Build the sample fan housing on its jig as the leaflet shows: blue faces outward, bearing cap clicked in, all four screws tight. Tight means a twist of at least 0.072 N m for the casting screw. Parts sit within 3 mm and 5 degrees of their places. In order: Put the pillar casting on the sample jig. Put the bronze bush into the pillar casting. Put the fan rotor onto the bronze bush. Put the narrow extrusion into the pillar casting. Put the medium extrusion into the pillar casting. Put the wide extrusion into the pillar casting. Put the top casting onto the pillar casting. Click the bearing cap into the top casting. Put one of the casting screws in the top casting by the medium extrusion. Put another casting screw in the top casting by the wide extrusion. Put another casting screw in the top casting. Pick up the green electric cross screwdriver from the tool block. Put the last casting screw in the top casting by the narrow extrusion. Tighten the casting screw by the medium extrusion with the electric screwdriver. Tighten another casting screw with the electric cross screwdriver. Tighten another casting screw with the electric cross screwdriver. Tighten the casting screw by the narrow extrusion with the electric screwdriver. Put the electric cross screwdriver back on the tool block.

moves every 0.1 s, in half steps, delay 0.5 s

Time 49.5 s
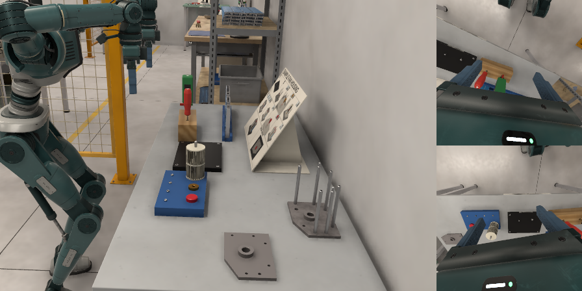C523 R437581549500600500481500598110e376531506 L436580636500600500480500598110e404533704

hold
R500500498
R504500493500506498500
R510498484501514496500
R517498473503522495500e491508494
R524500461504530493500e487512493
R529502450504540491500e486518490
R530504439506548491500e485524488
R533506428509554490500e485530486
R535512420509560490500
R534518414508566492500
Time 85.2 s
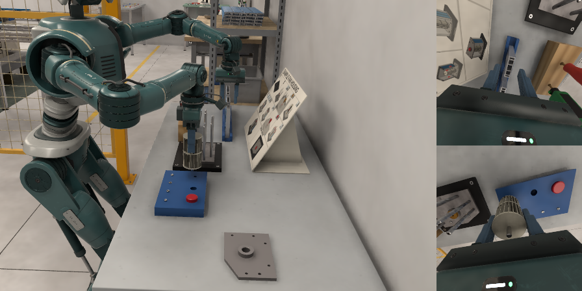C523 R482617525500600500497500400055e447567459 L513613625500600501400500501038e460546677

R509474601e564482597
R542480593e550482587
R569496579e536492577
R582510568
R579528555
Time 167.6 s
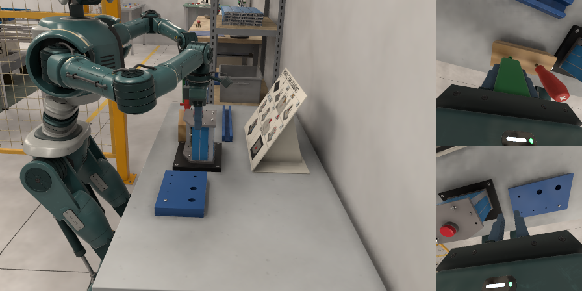C523 R487607531501600501498501400022e453561464 L473613642501600500506500400042e429549702

R465554417
R466554421
R467550428
R476542447
R488532468
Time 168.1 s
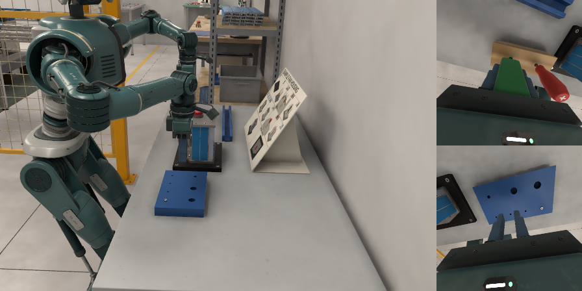C523 R476624506501600500498500400022e427566446 L473613642501600500506500400042e429549702

R495518488
hold
R500500500
hold
hold
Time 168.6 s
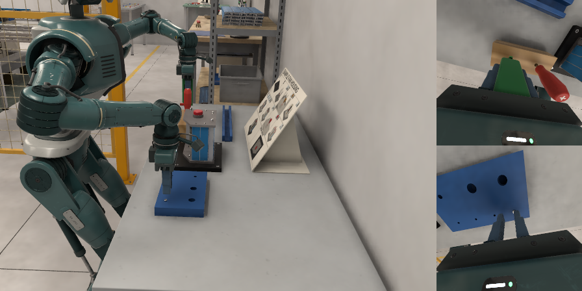C523 R468637488501600500498500400022e412565441 L473612642501600500506500400042e429549702

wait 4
R502506499
R503512497
R502514499 L502496500
R500512500
R500508500
L500498502
hold
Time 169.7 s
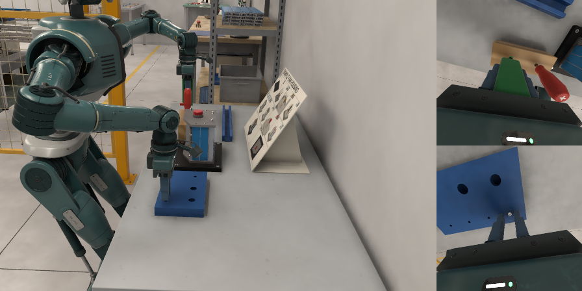C523 R468639487501600500498500400022e412565441 L473612642501600500506500400042e429549702

R500500500500500502478
hold
hold
hold
hold
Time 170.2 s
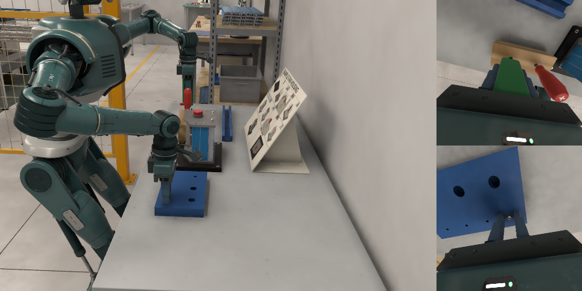C523 R468641486501600500498500400022e412566441 L473612642500600500506500400042e429549702

hold
hold
hold
R500486500
R501470502
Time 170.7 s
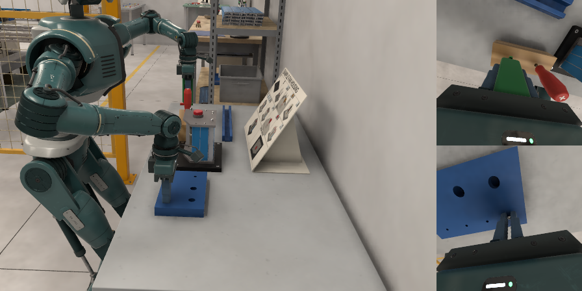C523 R468641486500600500498500400008e413566441 L473612642500600500506500400042e429549702

R504454509
R507446522
R512440549e535492507
R519438571e560494515
R523436580500500500500
R523436580
R521436580
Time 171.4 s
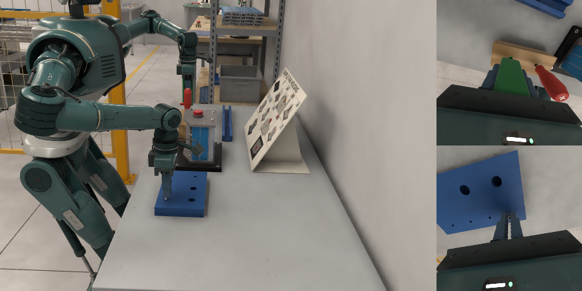C523 R469634488500600500498500400008e413565441 L473612642500600500506500400042e429549702

R521436580
R522436582e581482547
R522438584e579474553
R521442586
R521450588
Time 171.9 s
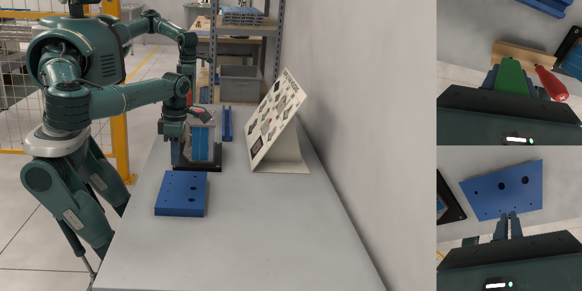C523 R474619505500600500498500400008e427564446 L473612642500600500506500400042e429549702

R521466594
R524488599
R523512595
R521530582
R513536553 L500498500
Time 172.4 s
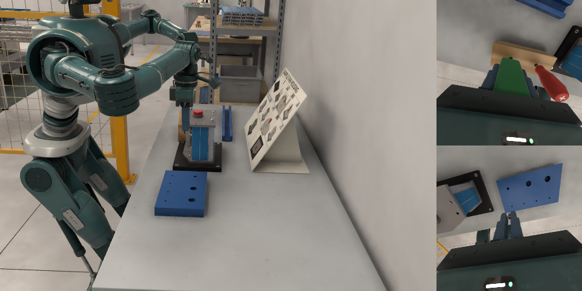C523 R479602527500600500498500400008e449559459 L473612642500600500506500400042e429549702

R508532527
R502520509
hold
hold
hold
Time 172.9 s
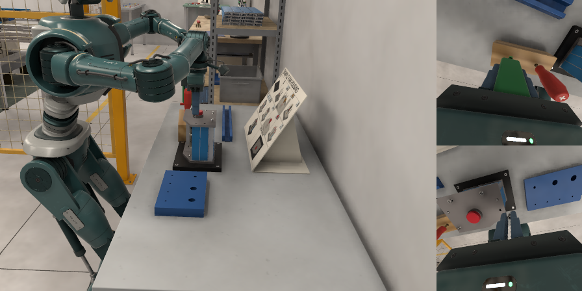C523 R485601551499600500498500400008e465558480 L473612642500600500506500400042e429549702

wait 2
R498504500
R498508500
R498510501
R500510502
R500510500
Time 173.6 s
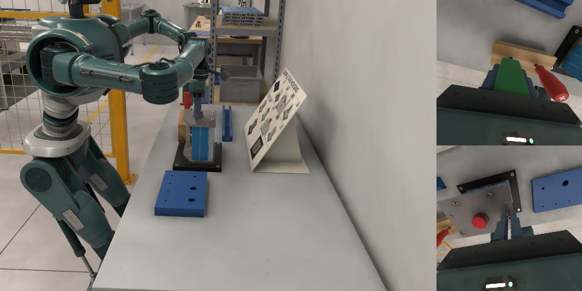C523 R486605555500600500498500400008e466560483 L473612642500600500506500400042e429549702

R500510500
hold
R500504500
hold
R500500498
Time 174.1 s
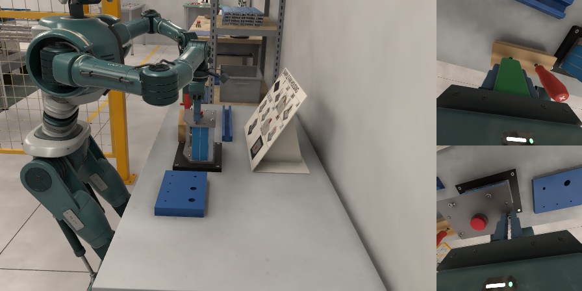C523 R486607555500600500498500400008e466561483 L473612642500600500506500400042e429549702

R500500498500500500514 L500496500
R500500498500500500512 L500484500
L500468500
L498448500
R498496500 L500428500
R499480498 L500412498
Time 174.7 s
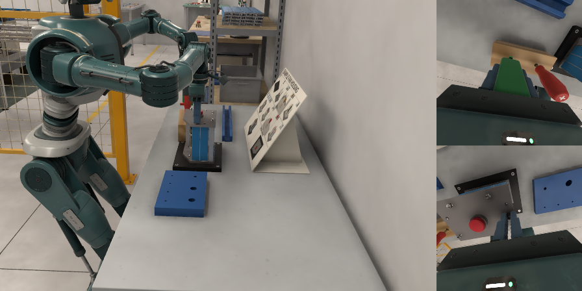C523 R486609555500600500498500400008e466562483 L473612642501600500506500400042e429549702

R499464487500500500540 L504408493e505464489
R501456457e482472465 L517420475e524456477
R501458424 L531434458500502500500e544454466
R501474397 L541440442e557450455
R500494386 L546440433500504500500e559450445
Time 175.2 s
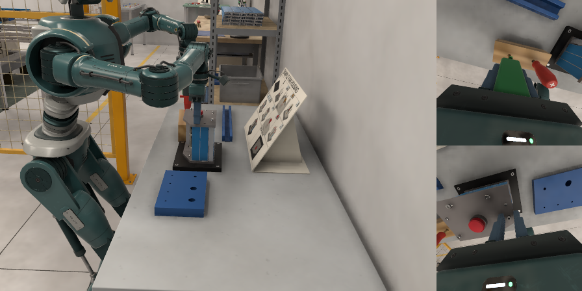C523 R486608555500600500498500400020e466562483 L473602642501600501506500400042e428546702

R500504385 L542436426e557450436
R501506391 L532434422500504500500e552450433
R501506416498500500500 L521438417e544452433
R500504444 L510448414498504500500e538458431
R499502471 L495468408498504500500e534466432
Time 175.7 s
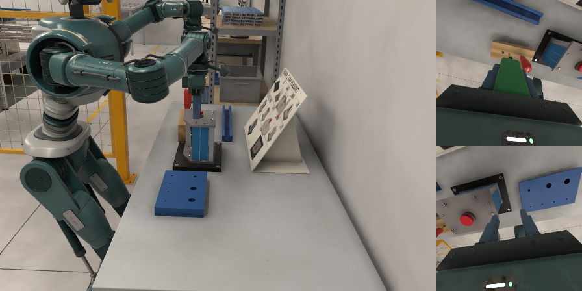C523 R486599537500600501498501400055e455557467 L480580632500600501505501400042e439532692

L483488403498504500500e532470432
L472508406500504500500
L469524420
L476530448498502500500
L486526474
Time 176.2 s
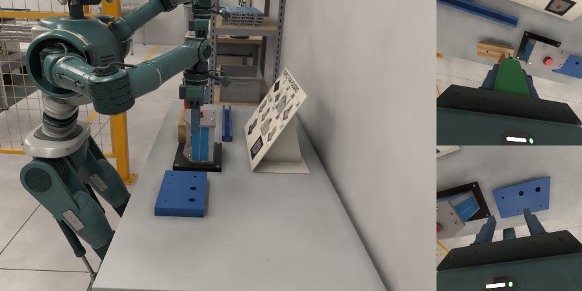C523 R486600516500600500498500400060e444558455 L487566613500600501501501400042e450522677

L494516492
hold
hold
hold
L500506500
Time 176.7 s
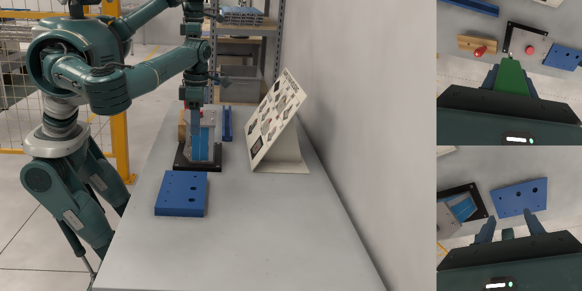C523 R486600514500600500498500400060e443558455 L481569591500600501498501400042e457518662

L498514500
L498516500
L498512500
hold
hold
L500498500
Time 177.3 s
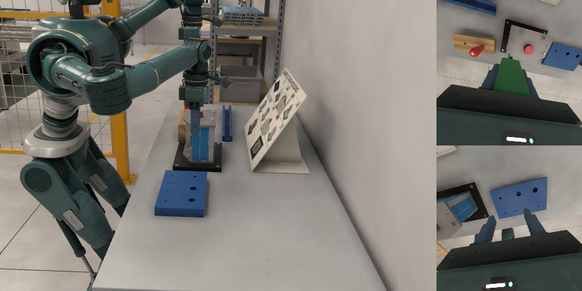C523 R486600515500600500498500400060e443558455 L480572590500600500498500400042e458519662

hold
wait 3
L500500500
hold
hold
L500502500
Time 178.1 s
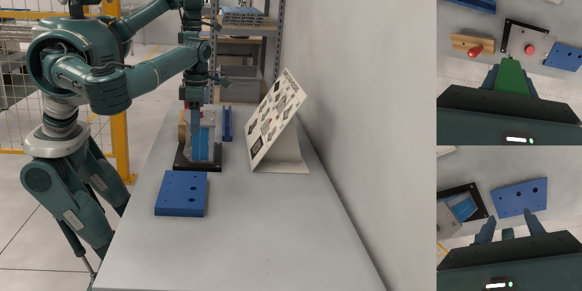C523 R486600515500600500498500400060e443558455 L479575590500600500498500400042e458520662

L500508500
L500510500
L500512500500502500500
L500514500
hold
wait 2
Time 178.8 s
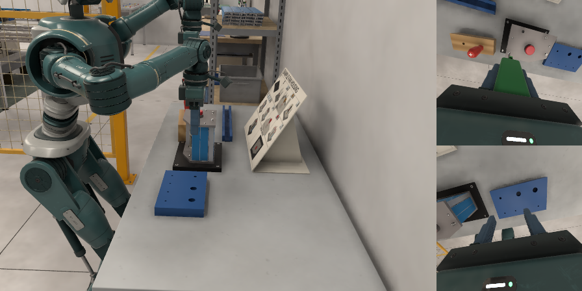C523 R486600515500600500498500400060e443558455 L479575590500600500498500400042e458520662

L502514500500502502500
hold
hold
hold
L500514500500502500500
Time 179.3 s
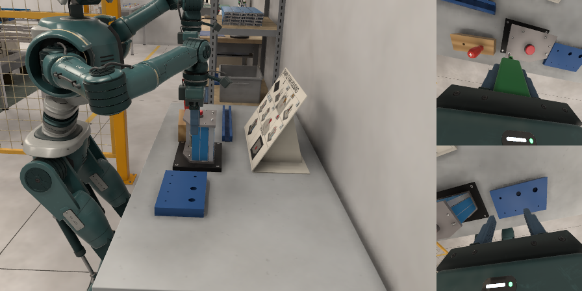C523 R486600515500600500498500400060e443558455 L479575590501600500497500400042e458520662

hold
hold
hold
hold
hold
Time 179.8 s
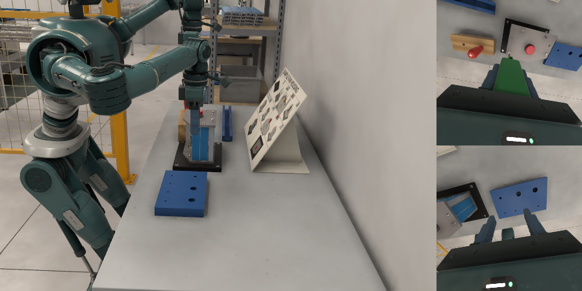C523 R486600515500600500498500400060e443558455 L479575590500600500497500400042e459520662

hold
hold
L500510500500502500500
L500508500
hold
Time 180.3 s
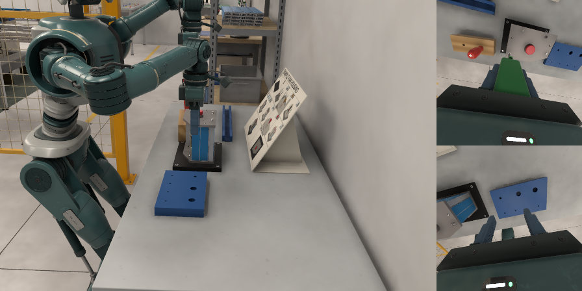C523 R486600515500600500498500400060e443558455 L479575589500600500496500400042e459520662

hold
L500506500500502502500
hold
L500506500
hold
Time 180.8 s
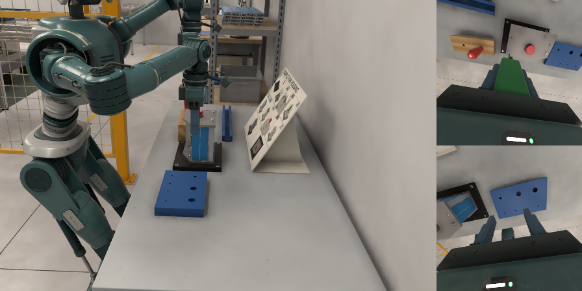C523 R486600515500600500498500400060e443558455 L479576589501600500495500400042e459520662

L500508500
L500508500500502500500
hold
hold
hold
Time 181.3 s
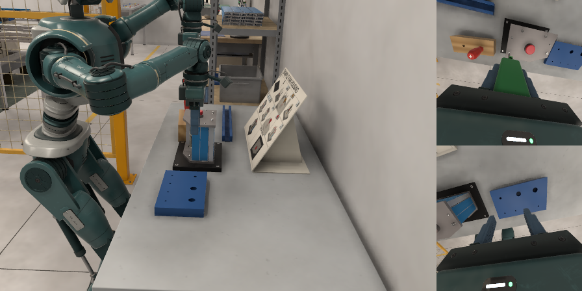C523 R486600515500600500498500400060e443558455 L479576589500600500494500400042e459520662

hold
L500506500500502500500
hold
L500508500
hold
